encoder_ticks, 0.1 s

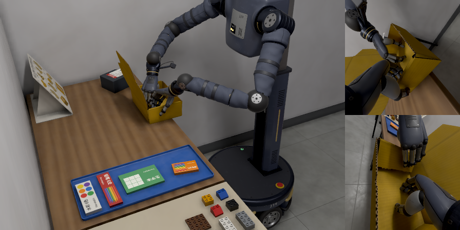R joints 49 41 -72 95 62 -45 -5, 524 -106 817, 0 1 -100, 58 81 1, 40, tips 15 19 124, 21 74 126, 5 74 125, -12 74 121, -27 77 109. L joints 33 26 -49 98 48 -54 -56, 550 28 851, 54 -1 -84, 2 100 0, 37, tips 16 -22 124, 21 -77 125, 4 -70 125, -13 -69 121, -28 -70 109. Torso joints 727. Base. Camera 1060 1442 1733, -32 -79 -52, -91 40 -5
2604,2517,1234,3132,2758,1531,1992,40,15,19,124,21,74,126,5,74,125,-12,74,121,-27,77,109,2423,2339,1493,3162,2594,1437,1415,37,16,-22,124,21,-77,125,4,-70,125,-13,-69,121,-28,-70,109,727,0,0,2048

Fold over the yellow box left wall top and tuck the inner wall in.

2600,2512,1229,3121,2757,1531,1987,39,16,20,124,21,74,125,5,74,125,-12,75,121,-27,77,109,2427,2338,1492,3144,2616,1433,1406,36,14,-21,124,22,-77,125,4,-69,125,-13,-69,121,-28,-70,109,727,0,0,2048
